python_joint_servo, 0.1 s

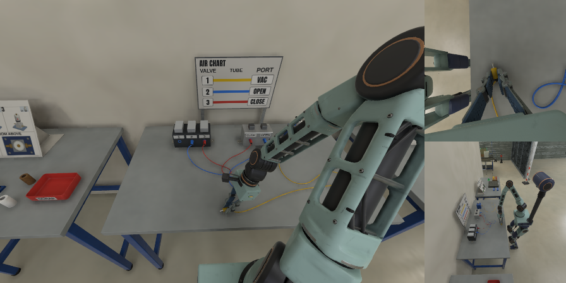R joints 43 35 39 139 -7 20 -105, 315 55 24, -8 34 -94, 97 23 0, 14. Torso joints 394. Base. Head -2 43. Camera 3 132 686, 73 -3 -68, -3 -100 0
arm.servo_j([0.756, 0.609, 0.683, 2.428, -0.122, 0.357, -1.826])
arm.gripper.move(0.014)
torso.move(0.394)
base.move(0.000, 0.000, 0.000)
head.move(-0.034, 0.750)

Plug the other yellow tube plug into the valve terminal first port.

arm.servo_j([0.778, 0.586, 0.710, 2.432, -0.109, 0.379, -1.830])
arm.gripper.move(0.000)
head.move(-0.033, 0.752)
